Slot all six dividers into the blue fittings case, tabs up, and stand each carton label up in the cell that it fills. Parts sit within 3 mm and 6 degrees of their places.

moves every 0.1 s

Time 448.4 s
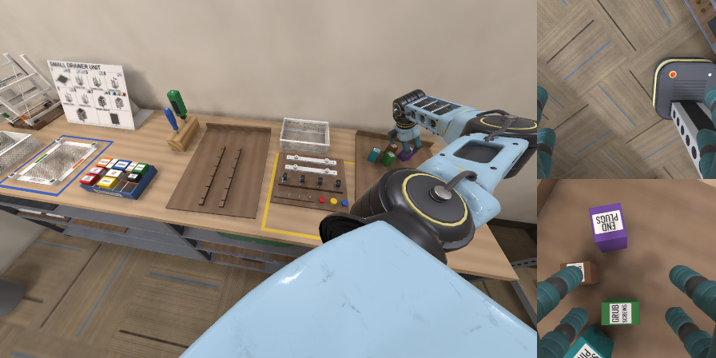C553 R639626387548587509518500402063t519460631i519539631m481540631r481460631e602555310 L370564220500600500574500567112t519566631i519434631m481434631r481566631e403532155 E458553

hold
hold
hold
hold
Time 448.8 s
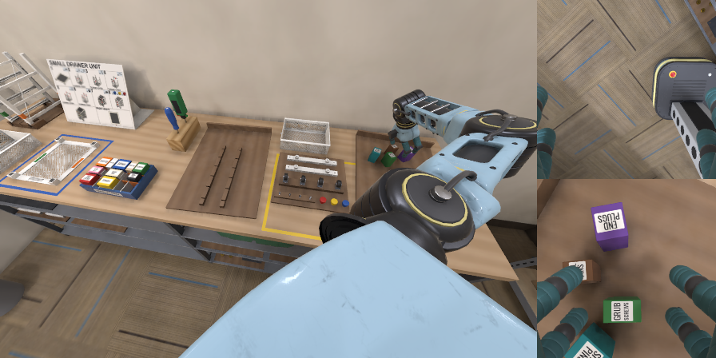C553 R640625387548587509518500402063t519460631i519539631m481540631r481460631e603555310 L370564220500600500574500567112t519566631i519434631m481434631r481566631e404532155 E459553

R500506500t500505500i500495500m500495500r500505500
R499512502
R497521503500499500500t500505500i500495500m500495500r500505500
R498527503t500503500i500495500m500495500r500505500
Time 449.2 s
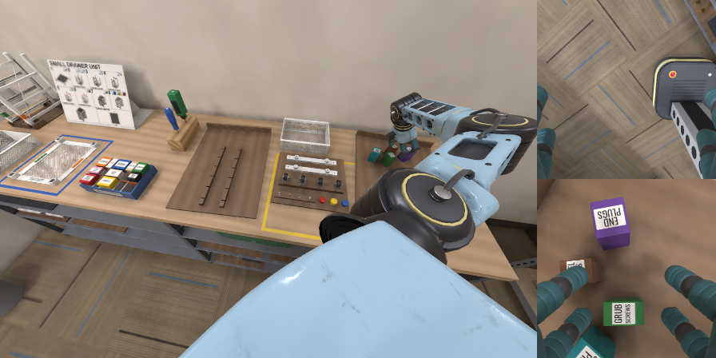C553 R639629388548587509518500402054t519465631i519535631m481536631r481464631e601555312 L370564220500600500574500567112t519566631i519434631m481434631r481566631e404532155 E459553

R499526501t500509499i500486498m500485498r500514498
R500520500t500504500i500494500m500494500r500506500
Rt500499500i500502500m500502500r500498500
R500504498m500507501
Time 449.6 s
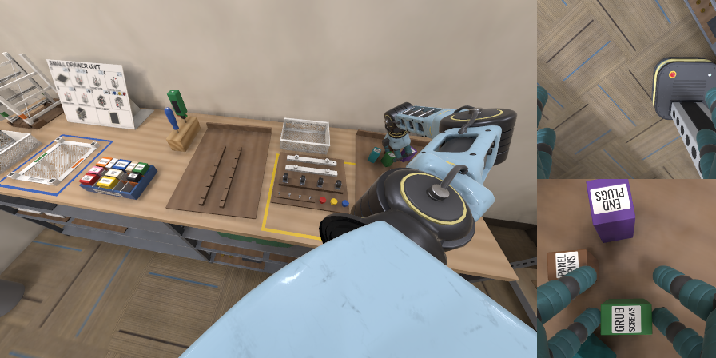C553 R639637388548587509519500402042t519470631i519528631m481528631r481471631e598556316 L370564220500600500574500567112t519566631i519434631m481434631r481566631e404532155 E459553

hold
Rm500503500
Rm500501500
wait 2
R500499499
R499499499
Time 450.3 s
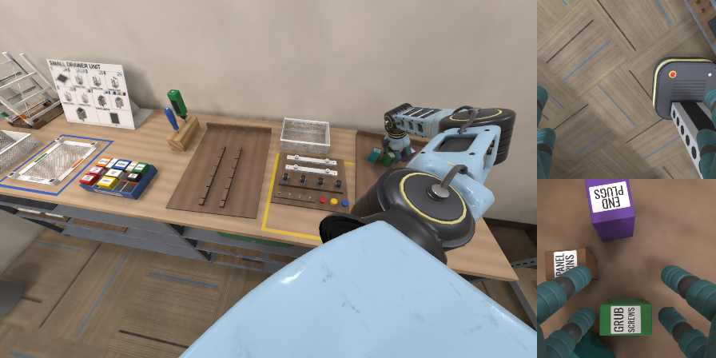C553 R639637388548587509519500402050t519467631i519533631m481534631r481466631e598556316 L370564220500600500574500567112t519566631i519434631m481434631r481566631e404532155 E459553

hold
hold
R500499498
hold
hold
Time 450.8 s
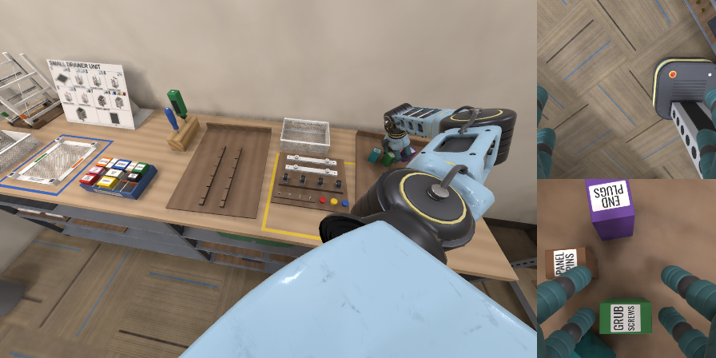C553 R639637388548587509519500402050t519467631i519533631m481534631r481466631e598556316 L370564220500600500574500567112t519566631i519434631m481434631r481566631e404532155 E459553

hold
Rt500505500i500495500m500490500r500505500
hold
Rt500505500m500495500r500505500
Rt500505500i500495500m500496500r500505500
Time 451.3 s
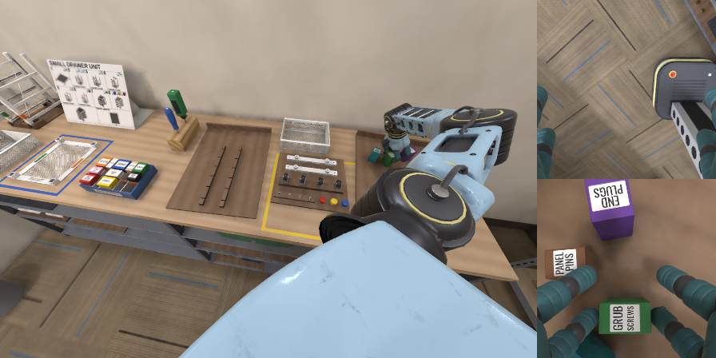C553 R639637388548587509519500402042t519471631i519529631m481526631r481470631e599556316 L370564220500600500574500567112t519566631i519434631m481434631r481566631e404532155 E459553

Rt500505500i500495500m500497500r500505500
Rr500499500
Ri500496499m500494498r500505499
Rt500507498i500488497m500485496r500515496
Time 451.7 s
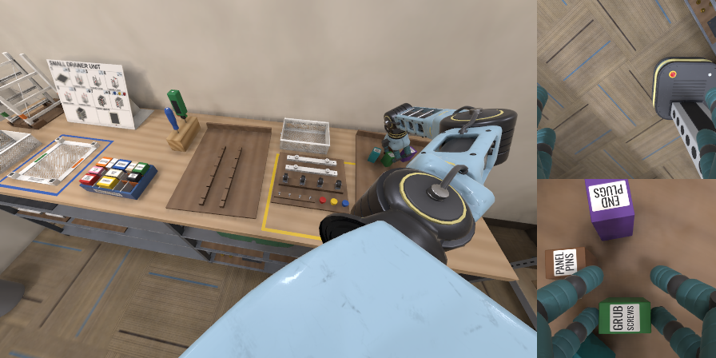C553 R639637388548587509519500402033t519476631i519525631m481526631r481471631e599556316 L370564220500600500574500567112t519566631i519434631m481434631r481566631e404532155 E459553

Rt500512496i500480493m500476491r500525492
Rt500512496
Rt500495502i500507502m500499500r500504500
Ri500514505r500505500
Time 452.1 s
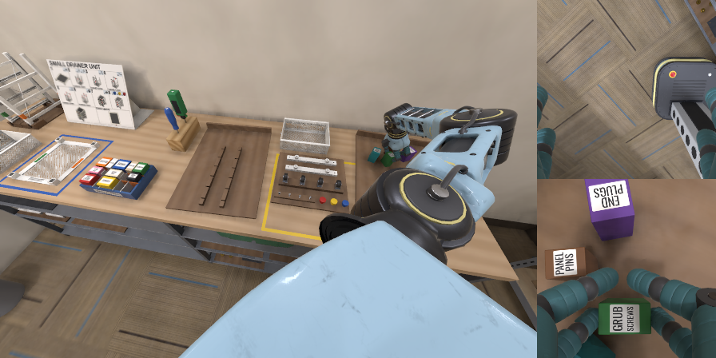C553 R639637388548587509519500402007t519486628i519509626m481524631r481472631e598556315 L370564220500600500574500567112t519566631i519434631m481434631r481566631e404532155 E459553

R500492499
R500480499m500497500r500507500
R492464497500497501500r500507500
R481448494500491501500m500495499r500507499
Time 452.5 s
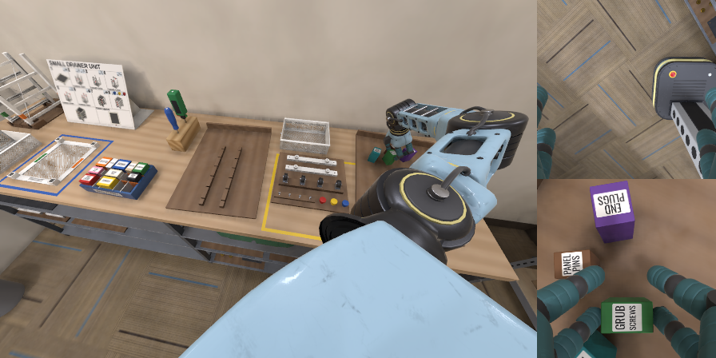C553 R638632388547588509520500402030t519477631i519523631m481527632r481474632e601555312 L370564220500600500574500567112t519566631i519434631m481434631r481566631e404531155 E459553

R464445491500482500500m500494499r500507499
R445453487501473499500m500493499r500508498e522495456
R430469484501466499500m500492498e518496458
R421484482500463500500m500491498r500508498e513498465
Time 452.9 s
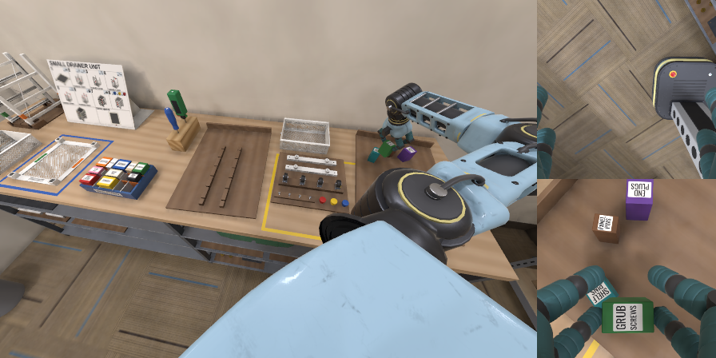C553 R622616385543587522545500411031t519476631i519524631m481528632r481474632e608553299 L370564220500600500574500567112t519566631i519434631m481434631r481566631e404531156 E459553

R418494482499461500500r500508498e509498473
R416499482499460501500m500490498r500509498e506498480
R416500482499460501500e504498486
R416500482499460501500m500489497r500510497e502498493
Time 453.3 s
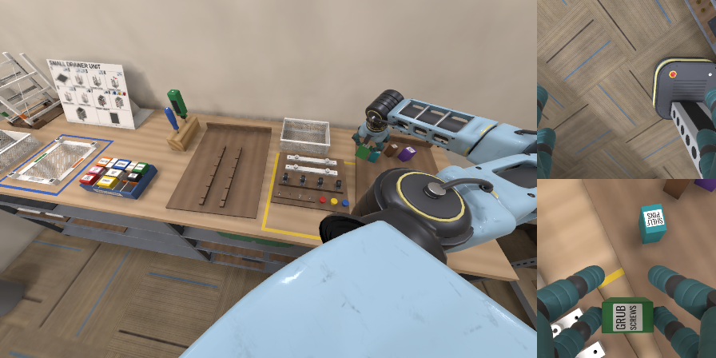C553 R594615380530587539580500440031t519476631i519524631m481527632r481474632e611552291 L370564220500600500574500567112t519566631i519434631m481434631r481566631e404531155 E459553

R416500482499460501500m500488497e501497499
R416500482499459501500e499499505
R416501482499459501500m500487497r500511497e497499512
R416501482499459502500e495500518
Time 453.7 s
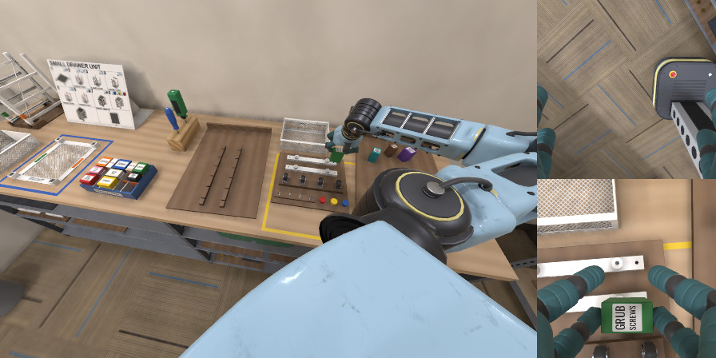C553 R569615375512587548597499477031t519476631i519524631m481527632r481474632e611552292 L370564220500600500574500567112t519566631i519434631m481434631r481566631e404532156 E459553

R416501482499459502500m500486497e492500525
R416500482499459501500m500486496r500512496e489500531
R416500483500460501500r500513496e484502537
R416500483500460501500m500485496
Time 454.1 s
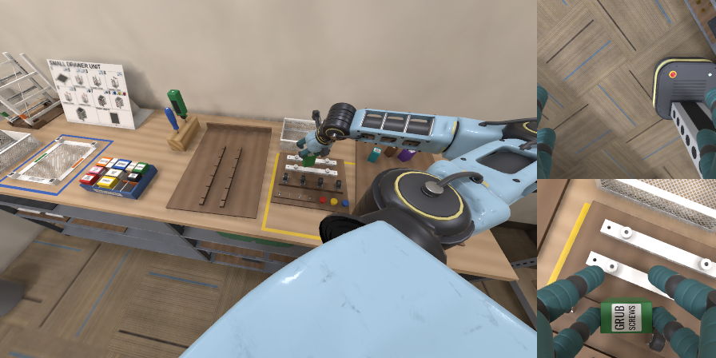C553 R540615369490588547597499523031t519476631i519524631m481526631r481474631e607552302 L370564220500600500574500567112t519566631i519434631m481434631r481566631e404531155 E459553

R416500483499459501500r500514496
R416499483499459501500m500485496
R416499483499459501500r500515496
R416499483500459502500m500484496
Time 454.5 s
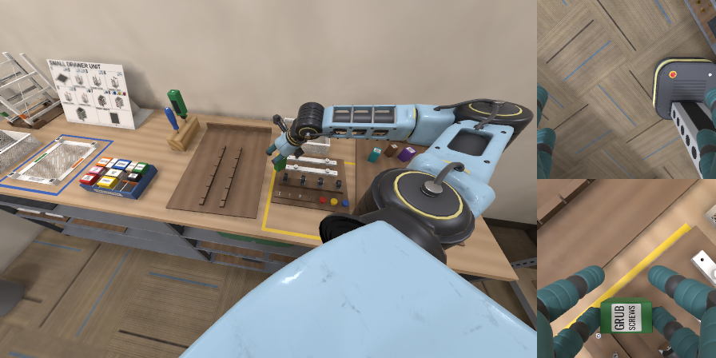C553 R512615364470588537576499565031t519476631i519524631m481526631r481474631e597552318 L370564220500600500574500567112t519566631i519434631m481434631r481566631e404532155 E459553

R417500483500460501500r500516496
R418499484500461501500m500483495r500516495
R428499485500465501500r500517495e447500536
R443499488500472502500
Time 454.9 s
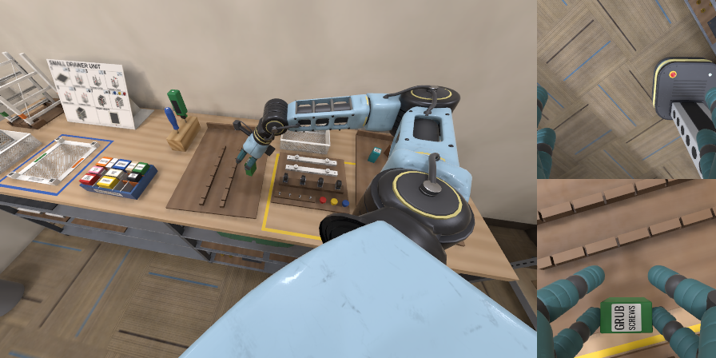C553 R481615358456588517535500594031t519476631i519524631m481526631r481474631e579554333 L370564220500600500574500567112t519566631i519434631m481434631r481566631e404532155 E459553

R463499492500481502500m500482495r500518495
R481499495
Rr500519495
hold
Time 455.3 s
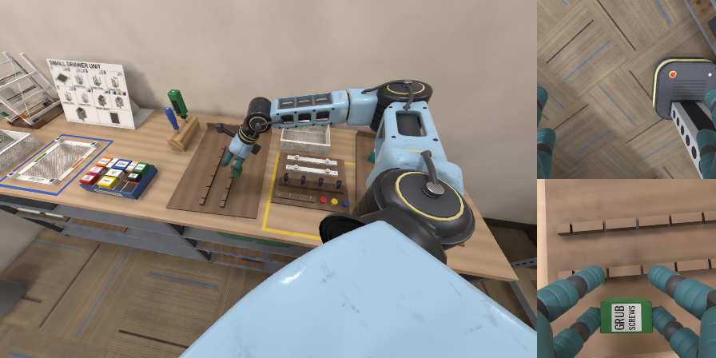C553 R471615355453588509519500598031t519476631i519524631m481526631r481474631e572553337 L370565220500600500574500567112t519566631i519434631m481434631r481566631e404532155 E459553

R500500499m500481494
Rr500520494
Rm500480494
Rr500521494 B504504500
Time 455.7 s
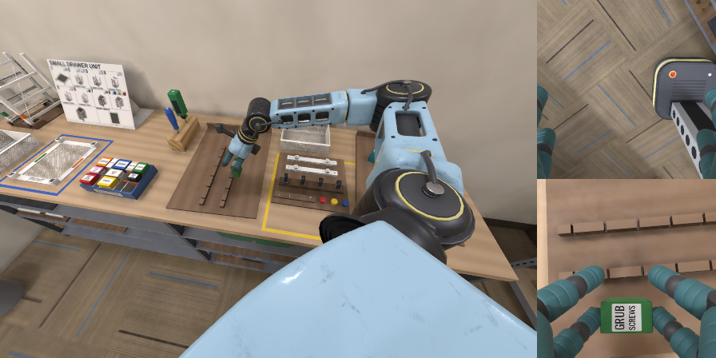C553 R471615355452587509519500598031t519476631i519524631m481526631r481474631e572553337 L370564220500600500574500567112t519566631i519434631m481434631r481566631e404532155 E459553

B512510500
Rm500479493 B521517501
Rr500522493 B529524501
Rm500478493 B536531501
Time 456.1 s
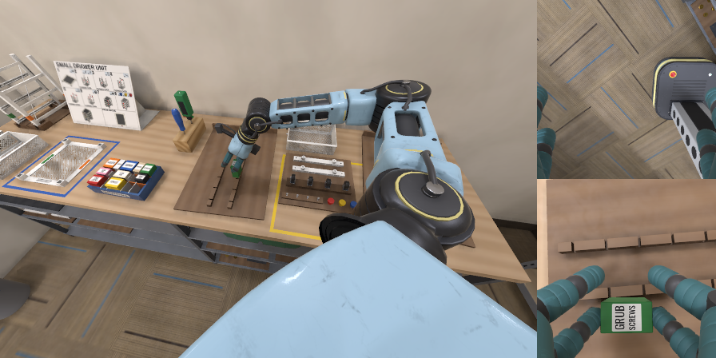C553 R470615356452587509519501598031t519476631i519524631m481526631r481474631e570554337 L370564220500600500574500567112t519566631i519434631m481434631r481566631e403532155 E458553

B542535501
Rr500523493 B546539502
Rm500477493 B549542502
Rm500477492 B550543502
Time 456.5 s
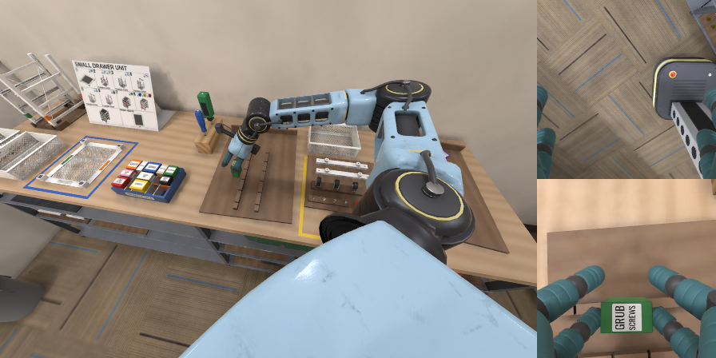C553 R471615356452587509519500598031t519476631i519524631m481526631r481474631e571553337 L370564220500600500574500567112t519566631i519434631m481434631r481566631e404532155 E459553

Rr500524492 B551543502
Rm500476492 B550542502
B547539502
Rr500525492 B542535501
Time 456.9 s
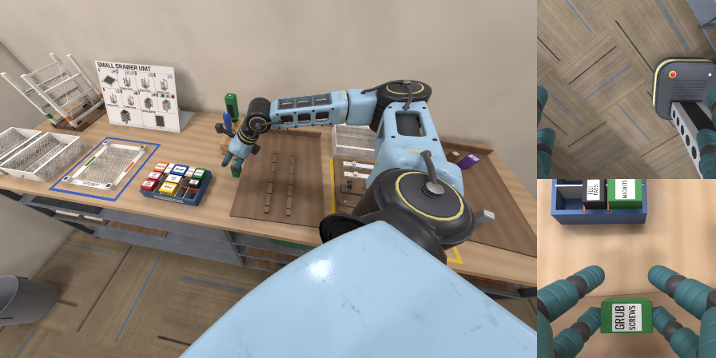C553 R471615355452587509519500598031t519476631i519524631m481526631r481474631e572553337 L370565220501600500574499567112t519566631i519434631m481434631r481566631e405532155 E459553

Rm500475491r500525491 B536530501
B529525501
Rr500526491 B522519501
Rm500474491 B513511500
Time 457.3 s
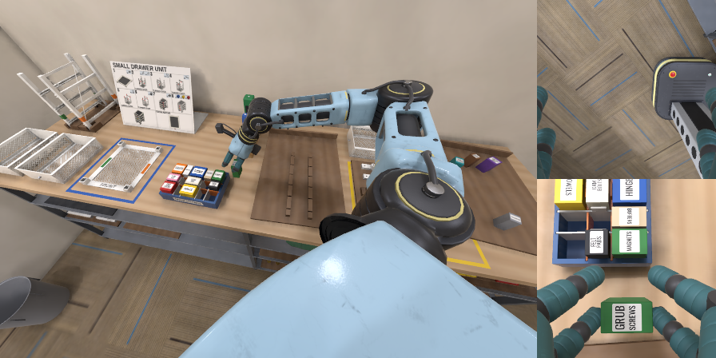C553 R472615355452587509519500598031t519476631i519524631m481526631r481474631e572553337 L371565220501600500574499567112t519566631i519434631m481434631r481566631e404532155 E459553

B505504500
Rr500527490
Rm500473490
hold
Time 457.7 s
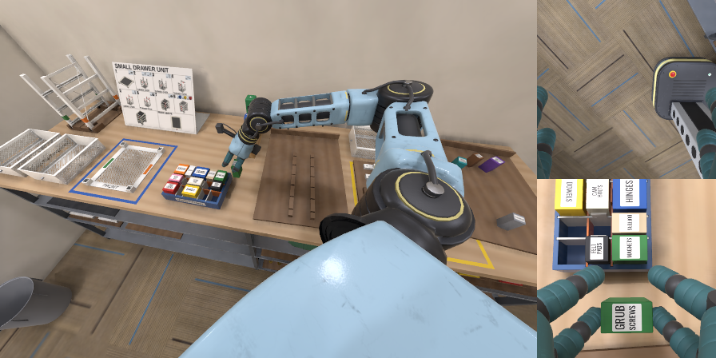C553 R471615355452587509519500598031t519476631i519524631m481526631r481475631e571553337 L370564220500600500574500567112t519566631i519434631m481434631r481566631e404532155 E459553

hold
Rm500472490r500528490
Rr500528489
Rm500472489
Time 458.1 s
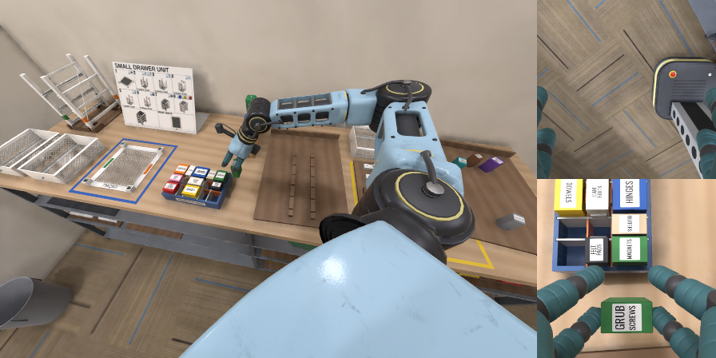C553 R471615355452587509519500598031t519476631i519524631m481526631r481475631e572553337 L370565220500600500574500567112t519566631i519434631m481434631r481566631e404532155 E459553

hold
Rm500471489r500529489
hold
Rr500529488
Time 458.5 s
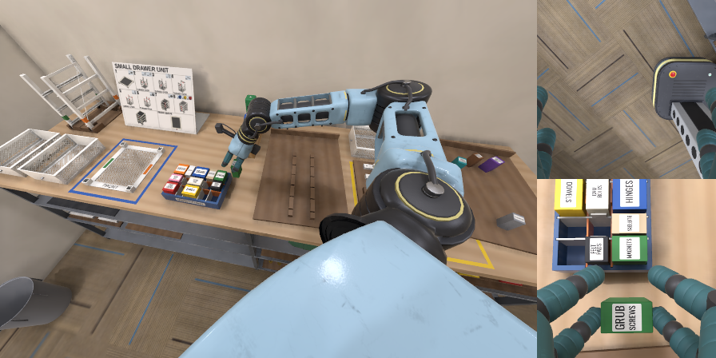C553 R471615355452587509519500598031t519476631i519524631m481526631r481475631e571553337 L370564220500600500574500567112t519566631i519434631m481434631r481566631e404532155 E459553

Rm500470488r500530488
R499499499
R490499497
R477499495m500469488
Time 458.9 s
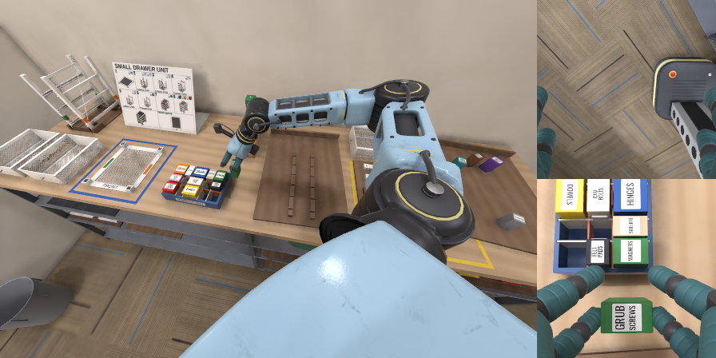C553 R469615355452587509519500598031t519476631i519524631m481526631r481475631e570553337 L370564220500600500574500567112t519566631i519434631m481434631r481566631e404532155 E459553

R458499492m500469487r500531487
R443499489
R433499487
R428499485m500468487
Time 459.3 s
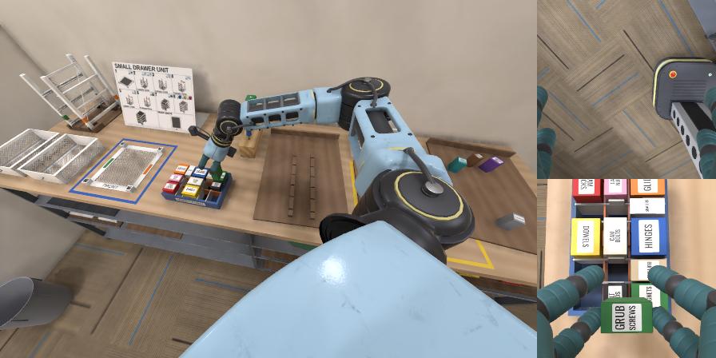C553 R453615352453588509519501598031t519476631i519524631m481525631r481475631e555554341 L370564220500600500574500567112t519566631i519434631m481434631r481566631e404532155 E459553

R426499484r500532487e427501501
R427501484m500468486
R430506485501501501500r500532486
R438512487m500467486
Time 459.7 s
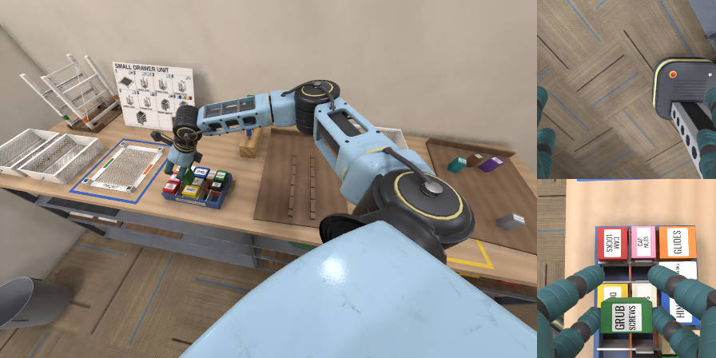C553 R428616347453588508519501598031t519476631i519524631m481525631r481475631e530555340 L370565220500600500574500567112t519566631i519434631m481434631r481566631e404532155 E459553

R456517490r500533486
R475518494
R490513498m500467485r500533485
Rm500466485
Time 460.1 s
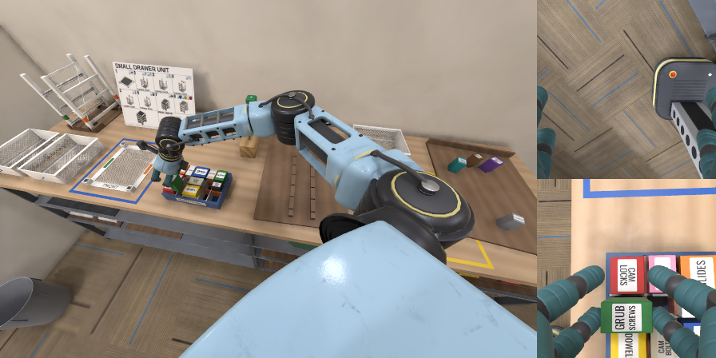C553 R416622345453588509520500598031t519476631i519524631m481525631r481475631e518559336 L371565220500600500574500567112t519566631i519434631m481434631r481566631e405532155 E459553

Rr500534485
hold
hold
Rm500465484
Rr500535484
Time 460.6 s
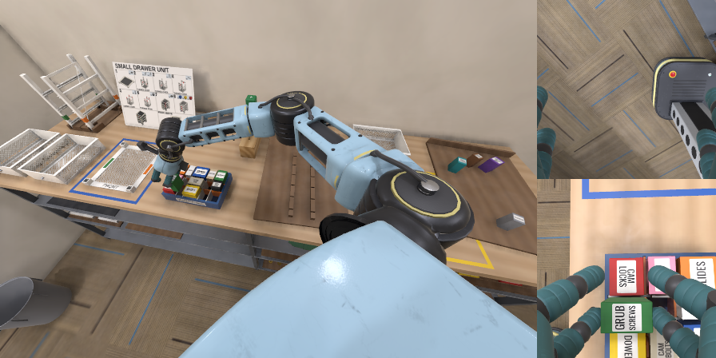C553 R416623345452587509520500598031t519476631i519524631m481525631r481475631e518559336 L370565220500600500574500567112t519566631i519434631m481434631r481566631e405532155 E459553

R503499500
R503499501
Rm500464484
hold
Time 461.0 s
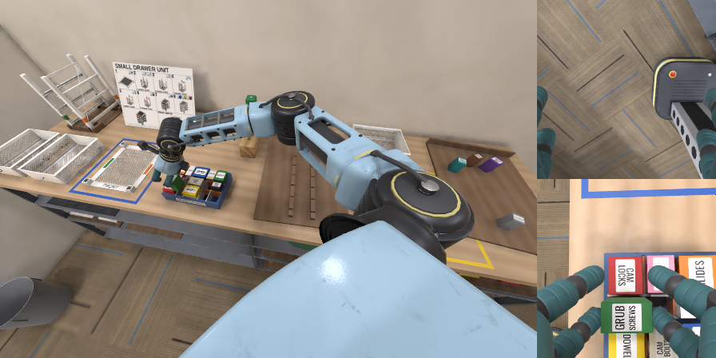C553 R416623345452587509520500598031t519476631i519524631m481525631r481475631e518559336 L370565220500600500574500567112t519566631i519434631m481434631r481566631e404532155 E459553

Rm500464483r500536483
hold
Rm500463483
R502500499t500496500i500503500m500466484r500533484
R503502499501500500500
R504504498502500500500t500497500i500503500m500467484
R504505499r500532485
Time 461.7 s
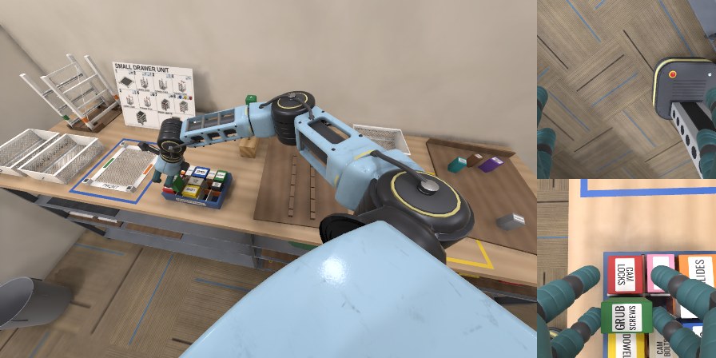C553 R417623345452587510520499598037t519473631i519526631m481525631r481475631e518560336 L370565220500600500574500567112t519566631i519434631m481434631r481566631e405532155 E459553

R503506499
R502506499m500468485r500532485
R501507499r500532485
R501507499m500469485
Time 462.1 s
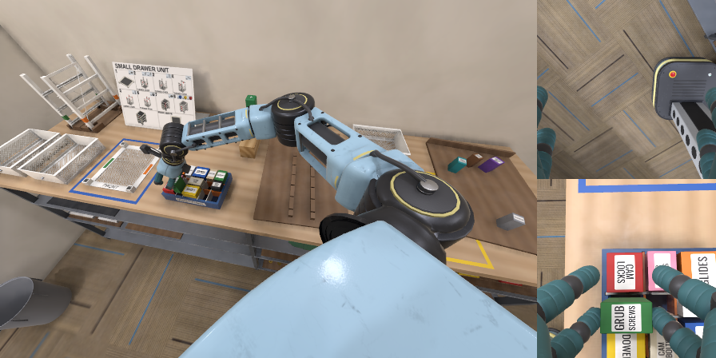C553 R417625345452587511520498598038t519473631i519527631m481525631r481474631e518560336 L370565220500600500574500567112t519566631i519434631m481434631r481566631e404532155 E459553

R501507500r500531486
R502506500m500469486
R502506500
R502506500m500470486r500530486
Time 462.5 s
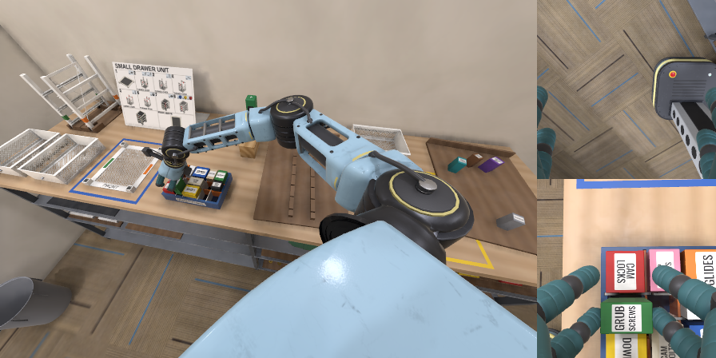C553 R417628345452587511520499598038t519473631i519527631m481525631r481475631e518562336 L371565220500600500574500567112t519566631i519434631m481434631r481566631e405532155 E459553

R501506500m500470487
R501506500
R501507500r500530487
R502507500m500471487r500529487
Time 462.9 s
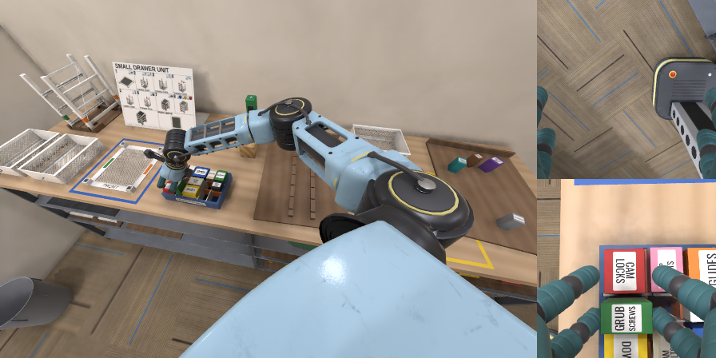C553 R417631345452587511520498598038t519473631i519527631m481525631r481475631e517563335 L370565220500600500574500567112t519566631i519434631m481434631r481566631e405532155 E459553

R502507500m500471488r500529488
R502506500
R501506499m500472488
R501506499
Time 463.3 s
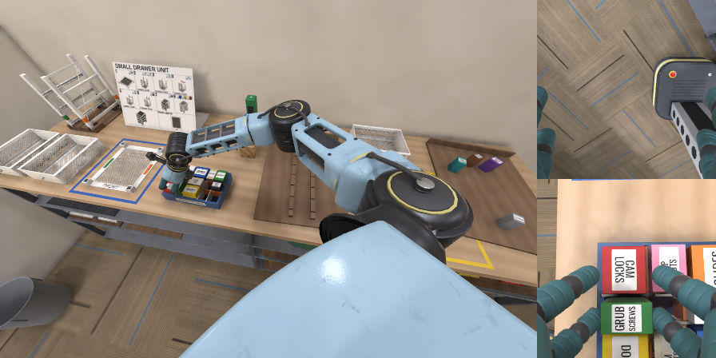C553 R417633345452587511520498598038t519473631i519527631m481525631r481475631e517564335 L371565220500600500574500567112t519566631i519434631m481434631r481566631e404532155 E459553

R501507499r500528489
R502507500m500472489
R502507500
R502506500m500473489
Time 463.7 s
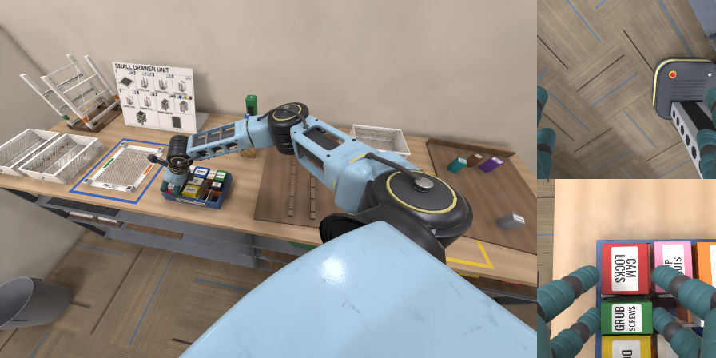C553 R417636345452587511520498598038t519473631i519527631m481525631r481475631e517565334 L371565220500600500574500567112t519566631i519434631m481434631r481566631e405532155 E459553

R501506500r500527489
R501506500m500473490r500527490
hold
Rm500474490
